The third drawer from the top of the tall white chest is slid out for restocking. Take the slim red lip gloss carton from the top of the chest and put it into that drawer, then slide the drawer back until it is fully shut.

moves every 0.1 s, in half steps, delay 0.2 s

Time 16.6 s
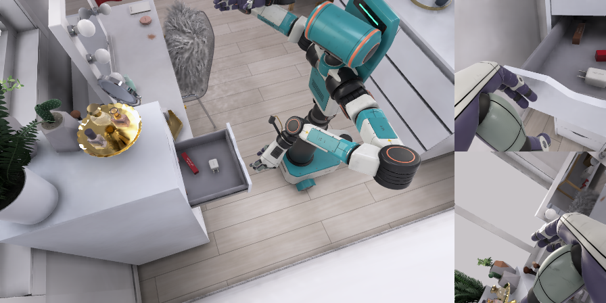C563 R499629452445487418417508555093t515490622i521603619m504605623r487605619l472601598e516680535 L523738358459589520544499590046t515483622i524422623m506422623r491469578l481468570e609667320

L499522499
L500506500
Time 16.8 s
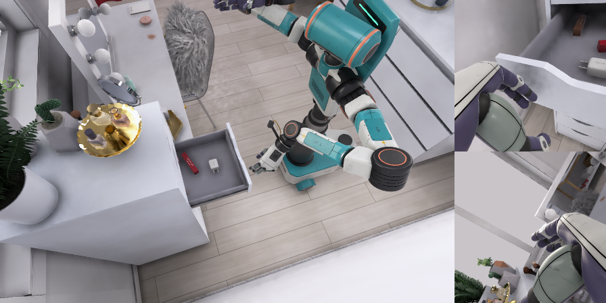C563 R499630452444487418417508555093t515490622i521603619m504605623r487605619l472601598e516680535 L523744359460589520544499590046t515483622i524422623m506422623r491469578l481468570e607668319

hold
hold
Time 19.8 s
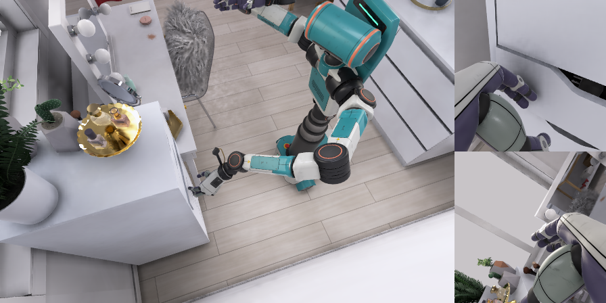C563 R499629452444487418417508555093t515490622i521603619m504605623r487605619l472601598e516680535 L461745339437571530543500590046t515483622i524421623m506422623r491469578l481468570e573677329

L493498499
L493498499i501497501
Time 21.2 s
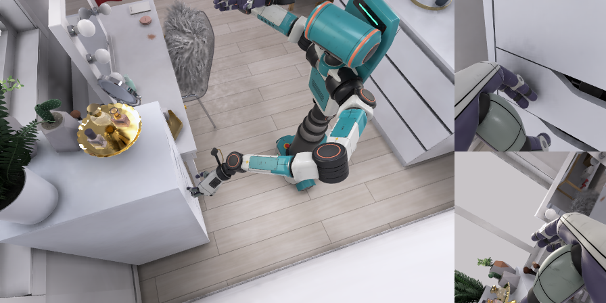C563 R498630452444487418417508555093t515490622i521603619m504605623r487605619l472601598e516680535 L460745339436571530543500590047t515483622i525419623m506422623r491469578l481468570e573677329

L562482520t500508500i497498500m500492500
L561484522i497502501
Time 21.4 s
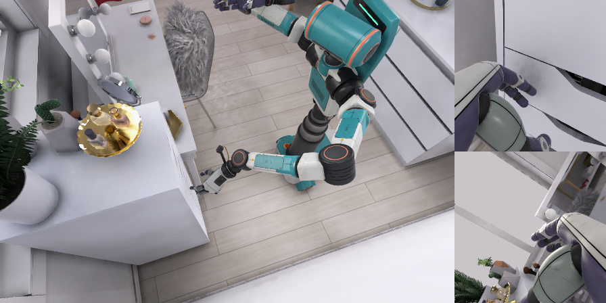C563 R499629452445487418417508555093t515490622i521603619m504605623r487605619l472601598e517680535 L468742341436571530543501590058t515487622i527410622m506418623r491469578l481468570e579675326

L555486519
L548488515
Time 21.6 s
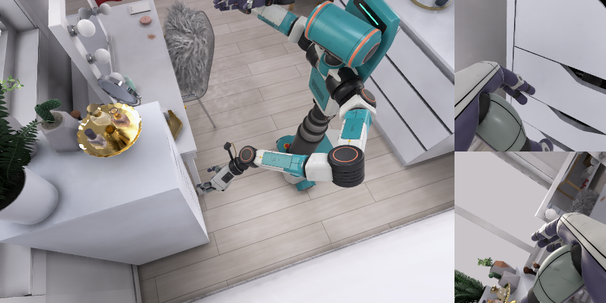C563 R499630452445487418417508555093t515490622i521603619m504605623r487605619l472601598e517680536 L475740343436571530543501590064t515491622i524411623m506413623r491469578l481468570e585674324

L539490513i500501500
L532492509
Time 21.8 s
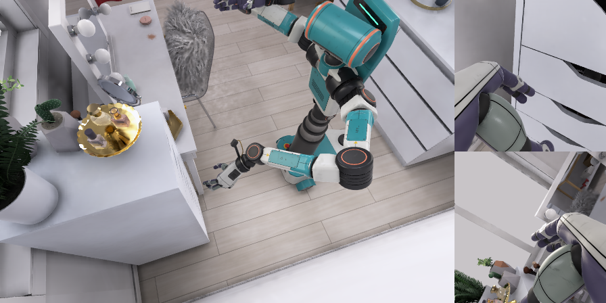C563 R499629452445487418417508555093t515490622i521603619m504605623r487605619l472601598e517680536 L480739345436571530543501590064t515492622i524412623m506413623r491469578l481468570e589673322

L519494506
hold
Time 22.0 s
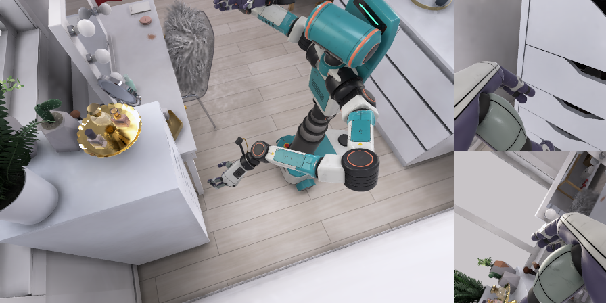C563 R499630452445487418417508555093t515490622i521603619m504605623r487605619l472601598e517680536 L484738346436571530543500590064t515492622i524413623m506413623r491469578l481468570e592673321

hold
hold
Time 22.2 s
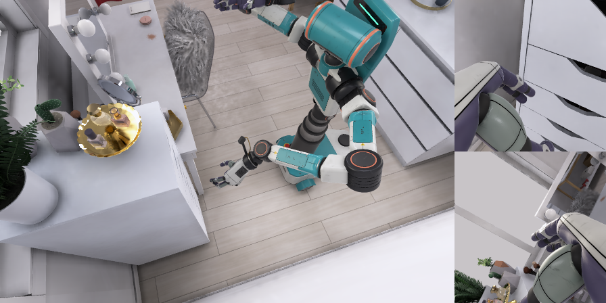C563 R499629452445487418417508555093t515490622i521603619m504605623r487605619l472601598e517680535 L484738346436571530543500590064t515492622i524413623m506413623r491469578l481468570e593673321

L500500500
hold
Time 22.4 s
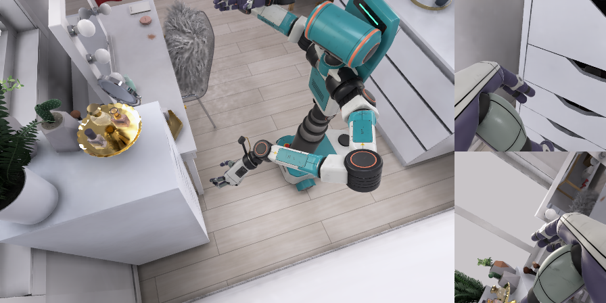C563 R499630452444487418417508555093t515490622i521603619m504605623r487605619l472601598e516680535 L484738346436571530543500590064t515492622i524413623m506413623r491469578l481468570e593673321

hold
hold
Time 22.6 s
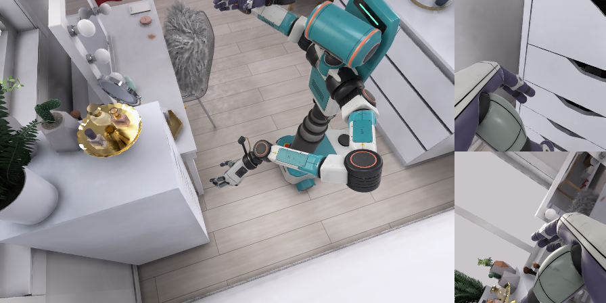C563 R499629452444487418417508555093t515490622i521603619m504605623r487605619l472601598e516680535 L484738346436571530543500590064t515492622i524413623m506413623r491469578l481468570e593673321

hold
hold
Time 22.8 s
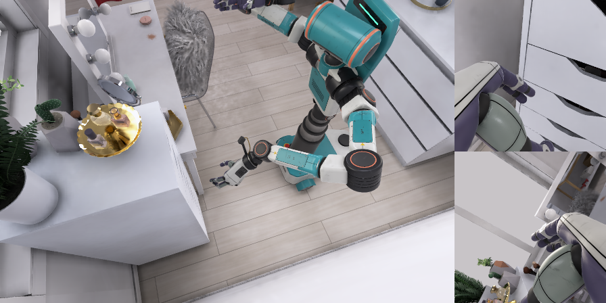C563 R499629452445487418417508555093t515490622i521603619m504605623r487605619l472601598e517680535 L484738346436571530543500590064t515492622i524413623m506413623r491469578l481468570e593673321

hold
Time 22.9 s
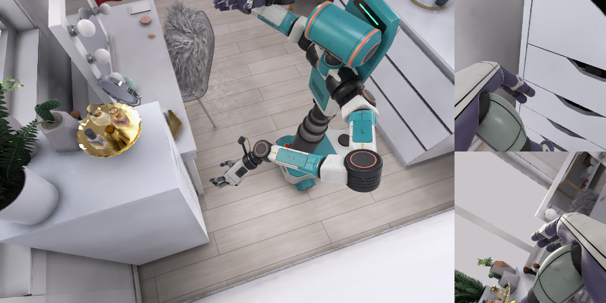C563 R499629452445487418417508555093t515490622i521603619m504605623r487605619l472601598e517680535 L484738346436571530543500590064t515492622i524413623m506413623r491469578l481468570e593673321

hold
hold
hold
hold
hold
hold
hold
hold
hold
hold
hold
hold
hold
hold
R501498501
L500500500
L499498501
hold
hold
hold
L504500498
hold
hold
L500498500
hold
hold
hold
hold
hold
hold
hold
hold
hold
hold
hold
hold
hold
hold
hold
hold
hold
hold
hold
L501498501
hold
R499500499
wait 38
L497500503
hold
hold
hold
hold
hold
hold
hold
hold
hold
hold
hold
hold
hold
hold
hold
hold
hold
hold
hold
hold
hold
L503500497
hold
hold
hold
hold
hold
hold
hold
hold
hold
hold
hold
hold
hold
hold
hold
hold
hold
hold
hold
hold
hold
hold
hold
hold
hold
hold
hold
hold
hold
hold
hold
hold
hold
hold
hold
hold
done
